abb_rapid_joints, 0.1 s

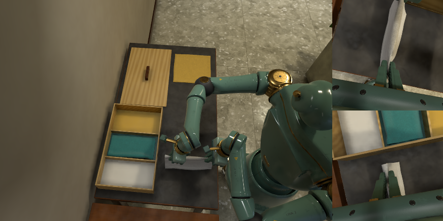R joints 97 20 -79 87 105 -118 121, 613 -88 900, 30 -9 -95, -29 -96 0, 7. L joints 90 8 -76 113 105 -129 126, 459 -43 900, 36 -11 -93, -29 -96 0, 6. Torso joints 212. Base. Camera 725 285 1958, -12 -50 -86, -97 23 0
T_ROB_R: MoveAbsJ [97.3,19.5,-78.8,87.1,104.6,-118.2,120.9], vmax, fine, tool0;
T_ROB_R: g_MoveTo 7.3;
T_ROB_L: MoveAbsJ [89.9,8.1,-76.5,112.8,104.8,-128.9,125.6], vmax, fine, tool0;
T_ROB_L: g_MoveTo 6.0;
Set_torso [212.2];
Set_base [0.0,0.0,0.0];

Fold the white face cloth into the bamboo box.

T_ROB_R: MoveAbsJ [99.8,20.2,-78.4,87.0,108.0,-120.0,121.0], vmax, fine, tool0;
T_ROB_R: g_MoveTo 6.6;
T_ROB_L: MoveAbsJ [92.8,7.0,-75.0,111.4,108.7,-130.1,125.9], vmax, fine, tool0;
T_ROB_L: g_MoveTo 7.3;
